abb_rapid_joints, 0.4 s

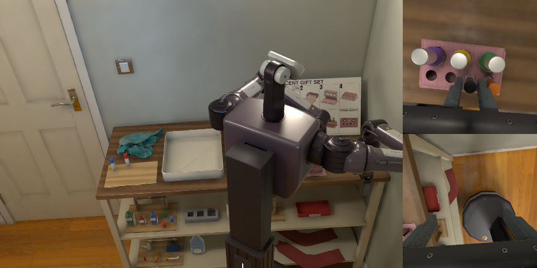R joints 81 67 -97 124 -79 -12 20, 359 -258 144, 0 0 -100, -81 -58 -1, 110. L joints 91 -1 -123 86 -64 -7 34, 454 -2 74, 17 12 -98, 59 -81 0, 24. Torso joints 809. Base. Camera -945 -507 1440, 60 50 -63, 58 -81 -9
T_ROB_R: MoveAbsJ [80.7,67.1,-97.0,124.2,-78.6,-12.0,20.4], vmax, fine, tool0;
T_ROB_R: g_MoveTo 109.8;
T_ROB_L: MoveAbsJ [91.2,-0.8,-122.6,85.7,-64.2,-6.6,33.6], vmax, fine, tool0;
T_ROB_L: g_MoveTo 24.4;
Set_torso [809.4];
Set_base [0.0,0.0,0.0];

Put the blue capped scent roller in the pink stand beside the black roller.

T_ROB_R: MoveAbsJ [80.5,67.0,-97.1,124.1,-78.4,-12.2,20.5], vmax, fine, tool0;
T_ROB_L: MoveAbsJ [97.2,4.6,-118.8,94.6,-69.2,-4.3,40.6], vmax, fine, tool0;
T_ROB_L: g_MoveTo 31.4;
Set_torso [810.9];
Set_base [0.0,0.1,0.0];
